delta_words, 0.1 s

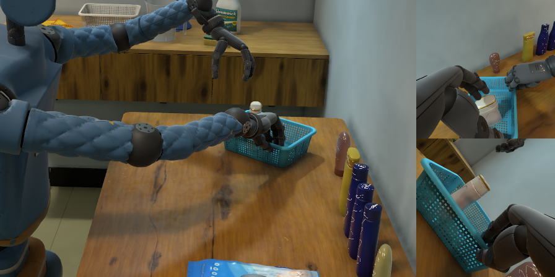R 193 776 1682, 44 85 28, 33 -44 83, 1, tips 17 37 123, 24 54 125, 6 53 124, -13 50 121. L 83 629 1817, -5 92 -40, -99 0 13, 66, tips 17 -5 124, 27 -88 125, 6 -88 125, -16 -88 121. Camera 843, 1 41 91, 100 -3 0

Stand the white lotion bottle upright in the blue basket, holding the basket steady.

R right 0 tipaway 0 close 1t500517494i499488495m500499500r500495498 L left 7 up 2 away 2 tipaway 0 open 1t500500500i501500500m500500500r500500500
